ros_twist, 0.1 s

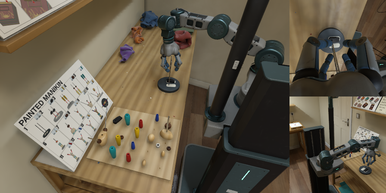R 273 411 127, 0 -20 -98, -54 -83 17, 50, tips 0 -35 158, 34 0 157, 0 34 157, -35 0 157. Base. Camera -670 307 758, 70 20 -68, 28 -96 0

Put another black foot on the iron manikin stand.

twist: {linear: {x: -0.004, y: 0.002, z: 0.114}, angular: {x: 0.00, y: 0.00, z: 0.00}}
gripper: {position: 0.050}
thumb: {thumb_x: 0.000, thumb_y: 0.000, thumb_z: 0.000}
index: {index_x: 0.000, index_y: 0.000, index_z: 0.000}
middle: {middle_x: 0.000, middle_y: 0.000, middle_z: 0.000}
ring: {ring_x: 0.000, ring_y: 0.000, ring_z: 0.000}
cmd_vel: {linear: {x: 0.000, y: 0.000}, angular: {z: 0.00}}
